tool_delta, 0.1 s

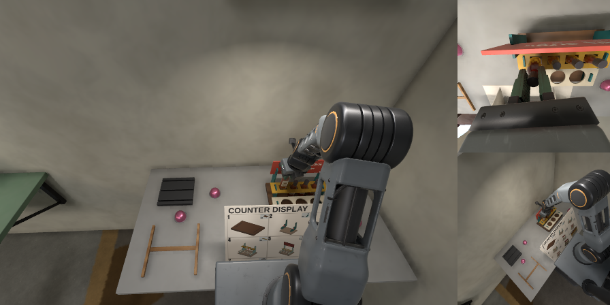R 241 653 486, -5 97 25, 99 1 17, 18. Base. Camera 1620, 0 73 68, 100 0 0

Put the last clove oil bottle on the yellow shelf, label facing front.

R499502501499500499482 B500500500
